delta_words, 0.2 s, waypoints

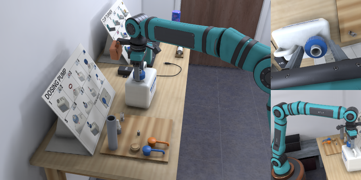R 11 652 1070, 2 100 1, -25 1 -97, 67. Camera 815, 0 57 82, 100 1 0

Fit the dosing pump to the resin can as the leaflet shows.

R down 1 close 4
